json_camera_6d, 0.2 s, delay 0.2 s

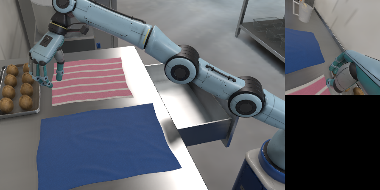R -313 -53 944, -3 78 63, -58 50 -65, 26, tips 18 34 148, 25 77 149, 5 78 149, -15 79 145, -33 81 130. Camera 1509, 3 -78 -63
{"arm": {"position": [-0.313, -0.053, 0.944], "rotation": [0.815, 0.379, -0.439, -0.579, 0.498, -0.646], "gripper": 0.026, "thumb": [0.018, 0.034, 0.148], "index": [0.025, 0.077, 0.149], "middle": [0.005, 0.078, 0.149], "ring": [-0.015, 0.079, 0.145], "little": [-0.033, 0.081, 0.130]}}

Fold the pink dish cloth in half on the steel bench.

{"arm": {"position": [-0.312, -0.033, 0.961], "rotation": [0.825, 0.369, -0.428, -0.565, 0.505, -0.653], "gripper": 0.026, "thumb": [0.018, 0.033, 0.148], "index": [0.025, 0.078, 0.149], "middle": [0.005, 0.078, 0.149], "ring": [-0.015, 0.078, 0.145], "little": [-0.033, 0.081, 0.130]}}
